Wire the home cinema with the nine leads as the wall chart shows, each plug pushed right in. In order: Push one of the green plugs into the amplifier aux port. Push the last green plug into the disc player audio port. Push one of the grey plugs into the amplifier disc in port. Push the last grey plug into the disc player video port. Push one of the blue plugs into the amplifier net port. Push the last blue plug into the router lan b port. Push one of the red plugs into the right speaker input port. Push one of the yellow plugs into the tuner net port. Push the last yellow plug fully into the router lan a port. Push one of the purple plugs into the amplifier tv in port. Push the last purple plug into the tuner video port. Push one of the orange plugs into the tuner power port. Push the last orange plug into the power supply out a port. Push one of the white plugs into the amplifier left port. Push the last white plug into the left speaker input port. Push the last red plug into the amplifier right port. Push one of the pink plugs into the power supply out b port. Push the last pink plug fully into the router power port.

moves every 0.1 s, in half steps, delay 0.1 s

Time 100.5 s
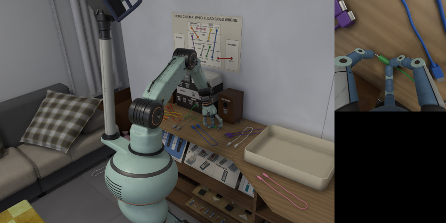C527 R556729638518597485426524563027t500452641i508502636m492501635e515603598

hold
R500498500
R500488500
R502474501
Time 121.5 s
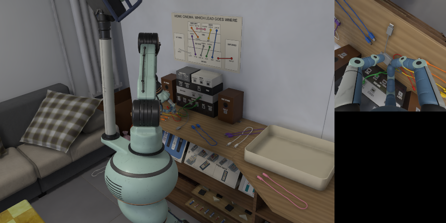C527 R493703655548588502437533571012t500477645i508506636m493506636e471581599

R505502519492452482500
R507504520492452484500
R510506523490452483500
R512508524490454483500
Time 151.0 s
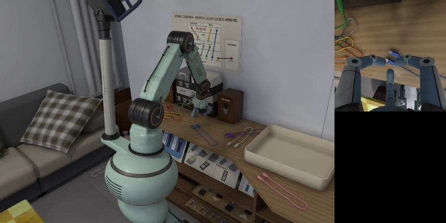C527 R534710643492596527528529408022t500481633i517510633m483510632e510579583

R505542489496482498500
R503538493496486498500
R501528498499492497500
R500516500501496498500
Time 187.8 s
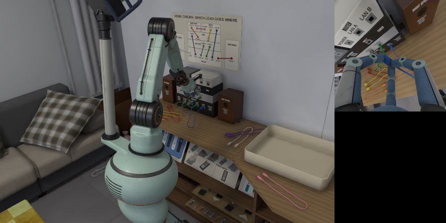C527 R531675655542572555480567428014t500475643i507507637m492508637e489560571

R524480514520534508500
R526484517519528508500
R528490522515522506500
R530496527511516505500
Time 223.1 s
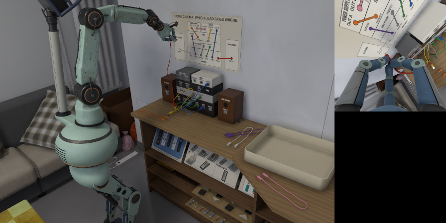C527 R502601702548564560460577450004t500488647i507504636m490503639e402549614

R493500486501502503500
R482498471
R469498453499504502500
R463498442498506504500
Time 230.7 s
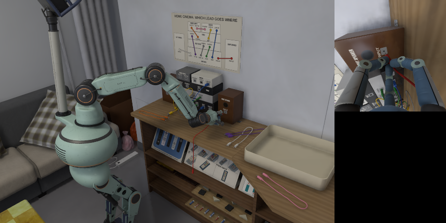C527 R566711641561531573437574521003t500489647i507504636m490503639e476622601

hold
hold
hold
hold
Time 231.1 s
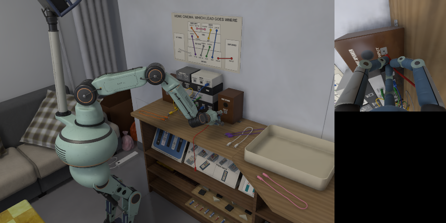C527 R566711641561531573437574521003t500489647i507504636m490503639e476622601

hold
R506500502500492500500
R513498505499484502500
R516498504497482503500
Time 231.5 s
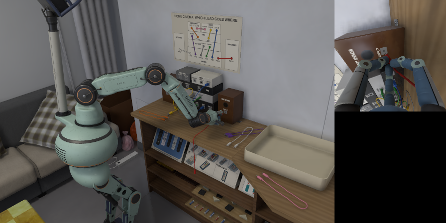C527 R566711641560531574436574520003t500489647i507504636m490503639e476623601

R514498503497482501500
R512498503499484502500
R508500501499490502500
R504500502
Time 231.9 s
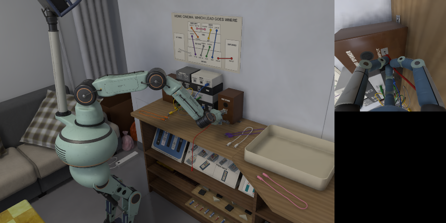C527 R569711642549533581433573510003t500489647i507504636m490503639e477628598

R502500501500498500500
hold
R500500500
hold
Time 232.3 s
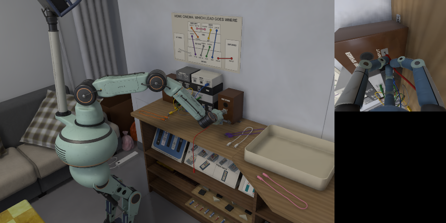C527 R569711642547534582432573508003t500489647i507504636m490503639e477630598

hold
hold
hold
hold
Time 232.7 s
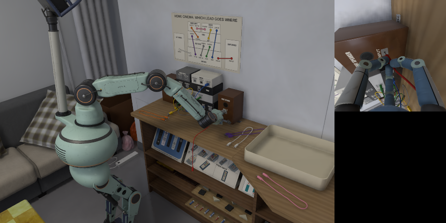C527 R569711642547534582432573508003t500489647i507504636m490503639e477630598

R502500501498498499500
hold
R503500503499498502500
R504500506
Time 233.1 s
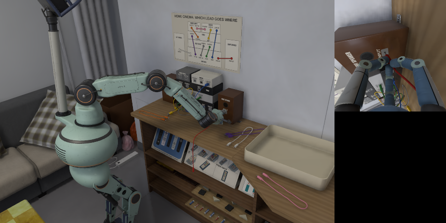C527 R569711643546534582432573507003t500489647i507504636m490503639e477630598

R506500507500500500500
R506500507
R506500507
hold
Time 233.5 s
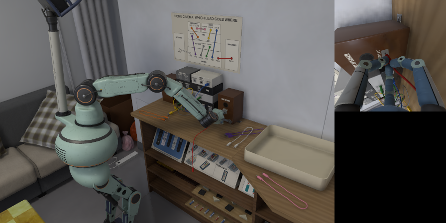C527 R570711644546535582432573507003t500489647i507504636m490503639e477631598

R505500504
hold
hold
hold
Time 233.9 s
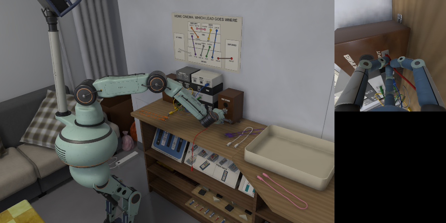C527 R571711644546535582432573507003t500489647i507504636m490503639e477632599

hold
hold
hold
hold
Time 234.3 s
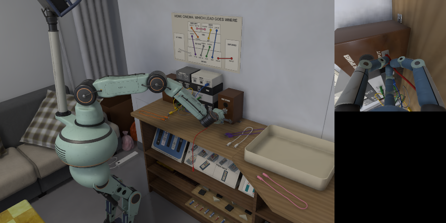C527 R571711644546535582432573507003t500489647i507504636m490503639e477632599

hold
R503498503
R506498507
R510498508
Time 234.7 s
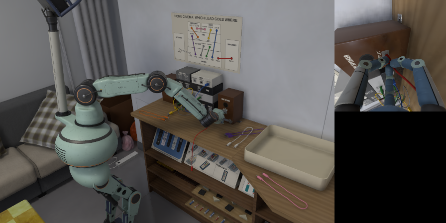C527 R571711645546535582432573507003t500489647i507504636m490503639e477632599

R511498509
R511498511
R510500513
R510500513t500495500
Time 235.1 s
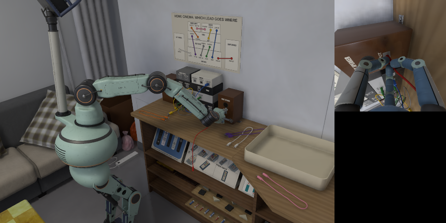C527 R572711645546535582432573507003t500490646i507505636m490504639e477633599

R509500510t500492501
Rt500490501
Rt500498501
Rt500503500
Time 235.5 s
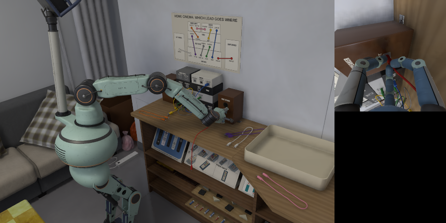C527 R573711646545535582432573507008t500482647i507505636m490504639e477634599

Rt500505500
hold
hold
hold
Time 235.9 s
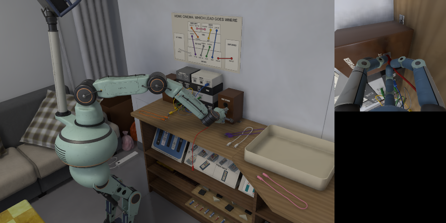C527 R573711646545535582432573507006t500485647i507505636m490504638e477634599

Rt500487496i496497496m508497494
R508498507t500485490
R500490496501502503500t500485486i496497497
R491482479500506506500i497497498m507498496
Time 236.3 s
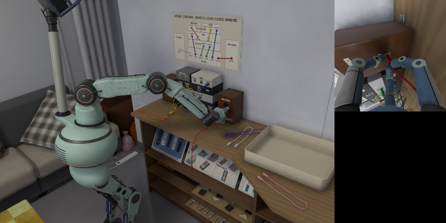C527 R573711646545535582432573507013t500476643i508505635m490504637e478634600

R475472455498508510500t500501495i496498497m506498496
R458464438495508511500
R442462429493506512500t500505500
R430462422490504513500t500504500m503500498
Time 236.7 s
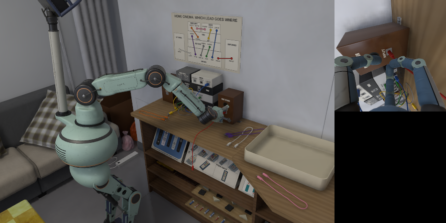C527 R568705638547539579428569510012t500472633i507503634m494502635e476621597

R420464420487500510500t500504500
R412466423484496507500t500504500
R407466436478486502500t500505500
R407464453474474496500i510506498m489508498
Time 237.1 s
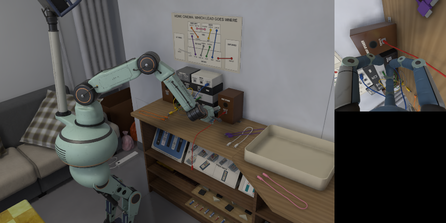C527 R551698621546549574424564505008t500477633i507503634m494502634e469601590

R416464472472464489500
R428466490472458484500
R440470504472456484500
R448470511474456483500
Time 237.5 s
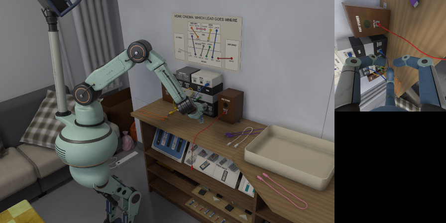C527 R533691615534560572432569475020t500481633i515508632m485509632e460586588

R451470515476454484500
R450472516478454485500
R453476520479454483500
R456478523481454484500
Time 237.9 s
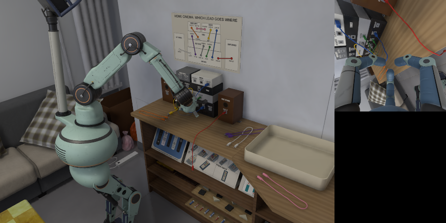C527 R522685617519569569453569444022t500481633i517509632m483510632e454577592

R462482525482454486500
R464486531482452486500
R467490534484452485500
R469496539486452486500
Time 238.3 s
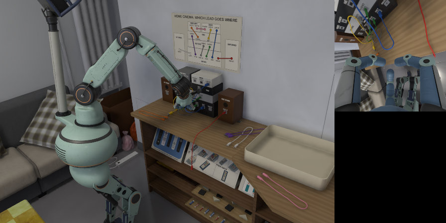C527 R511681624504578562489562422022t500481633i517509632m483510632e448571599

R474498543486452486500
R477502547487452488500
R476504549489452489500
R475504550489452489500
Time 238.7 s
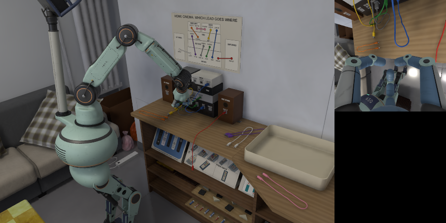C527 R505681633491584553525554419022t500481633i517509632m483510632e446570606

R477504551490450487500
R479506552492450488500
R477508551491452490500
R477506551491452490500
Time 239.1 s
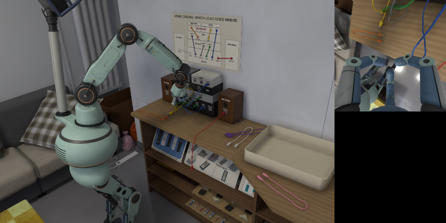C527 R501682642482588543554545429022t500481633i517509632m483510632e446570612

R478506549494452489500
R478506549494450489500
R478508549493450491500
R480510550493452491500
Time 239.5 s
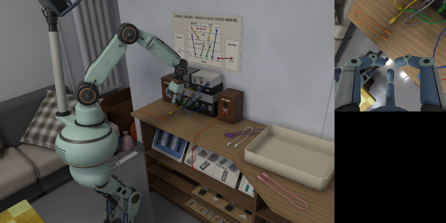C527 R495684653476593529580536452022t500481633i517509632m483510632e444571620

R481516553493450491500
R481520553493450491500
R482528555494450493500
R486532557494450493500
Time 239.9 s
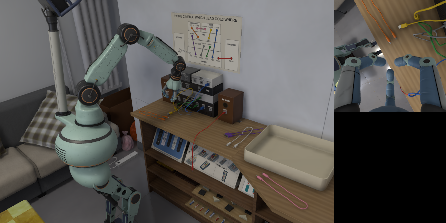C527 R491688665474596513595527488022t500481633i517509632m483510632e444575631

R488544560494450493500
R490554563494450493500
R493562560493452495500
R497568559493456495500
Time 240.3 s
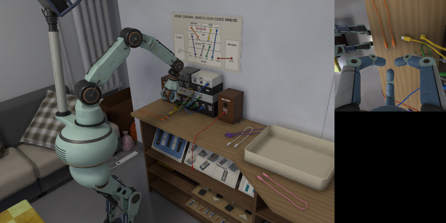C527 R488696676476597500595524519022t500481633i517509632m483510632e445582640

R503570555496464494500
R508566549498474495500
R512558539500484496500
R512548529501490498500
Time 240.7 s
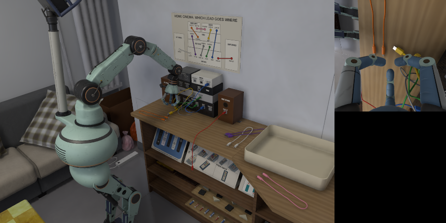C527 R489712689480597489587522545022t500481633i517509632m483510632e448599653

R511538520503496499500
R510526513
R506514507
R501506503501500498500
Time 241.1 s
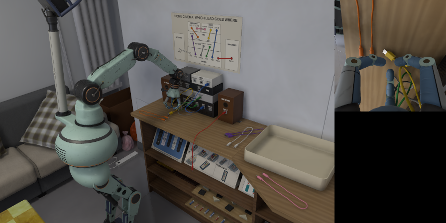C527 R492720693481598490585521548022t500481633i517509632m483510632e450606655

hold
hold
Rt500488505
Rt500475509
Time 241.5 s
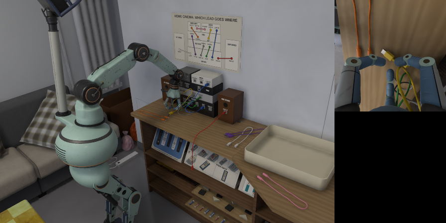C527 R492720693482598490585521548022t500481633i517509632m483510632e450606655

Rt500476508
Rt500482504
hold
hold
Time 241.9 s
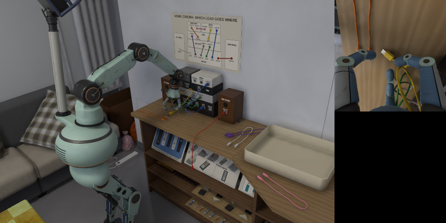C527 R492720693482598490585521548041t500453642i517509632m483510632e450606655

hold
Rt500501499
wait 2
R501508498500504500500t500501499
R503514499500508500500
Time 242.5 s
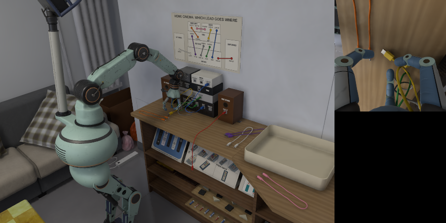C527 R492720693482598490586520547041t500452641i517509632m483510632e450606655

R503518499499508502500
R503518499499508502500
R503518499500508500500
R503514499500506500500
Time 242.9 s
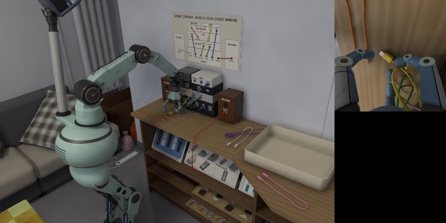C527 R492724693481598491588521542041t500453640i517509632m483510632e451609655

R501508498500504500500
hold
hold
hold
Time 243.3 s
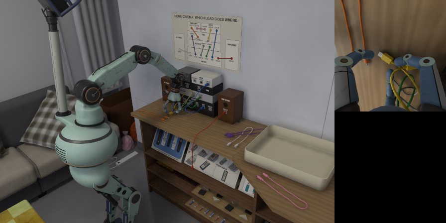C527 R492725693481598491589521540041t500453640i517509632m483510632e452610655

hold
hold
R499506502500496500500
R498512504501494498500
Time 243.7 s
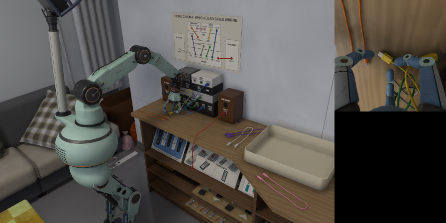C527 R492725693481598491589521540041t500453640i517509632m483510632e452610655

R498514504
R499512502
R500508500
hold
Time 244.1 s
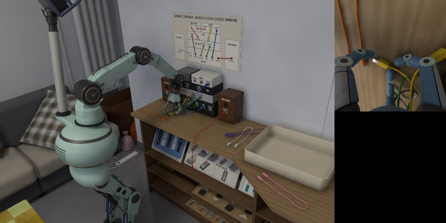C527 R492728693482598491588520542041t500453640i517509632m483510632e452611656

hold
hold
Ri493496502m507496502
hold
Ri493496502m507496502
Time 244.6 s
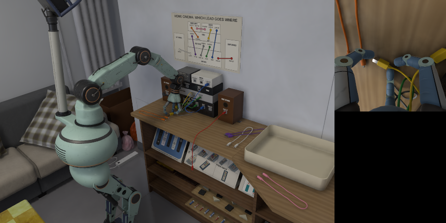C527 R492728693482598491588520542037t500453640i514508634m486509634e452611656

Ri491495498m508495499
Ri490495496m508495499
Ri490495495m508495498
Rt500501499i490495494m509495497
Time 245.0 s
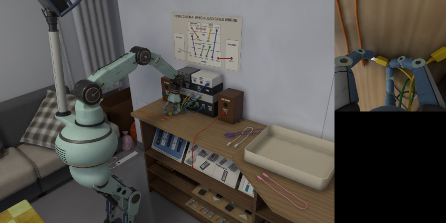C527 R492728693482598491588520542026t500453640i507503634m492503635e452611656

Rt500501498i488496493m509496496
Rt500499498i487497492
Rt500499498m509498496
Rt500499500i487499491
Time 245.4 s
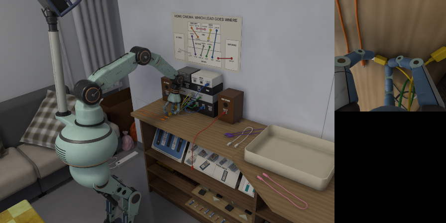C527 R492728693482598491588520542024t500453638i506500635m492500636e452612656

Rt500499502
Rt500499503
R500492500
R500482500
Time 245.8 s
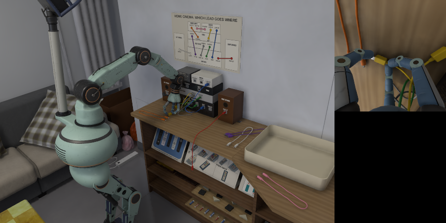C527 R492728693482598491588520542025t500452640i506500635m493500636e452611656

R498472499t500500501
R496466498t500503500
R496464498t500505498i487498491
R497468497t500503498
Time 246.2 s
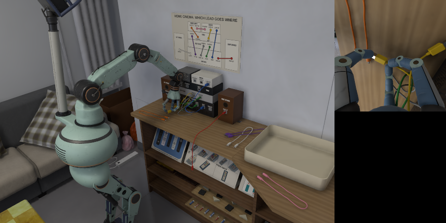C527 R492721693482598491588520542024t500453641i506500635m493501636e450606655

R497472497t500501498
R497480497499500502500t500500497
R499488497t500499497
hold
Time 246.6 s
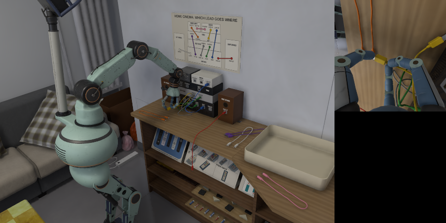C527 R491716692481598491588521542023t500455638i506499635m492500636e449603654

R500500500t500499500
Rt500499503
Rt500507502m509497496
Rt500518501i487498491
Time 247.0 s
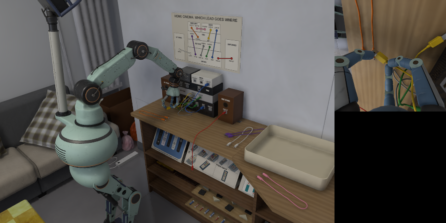C527 R491716692481598491588521542024t500453638i506499635m493500636e449602654

Rt500519500m509496496
Rt500519499
Rt500523495
Rt500523494i487495490m510493494
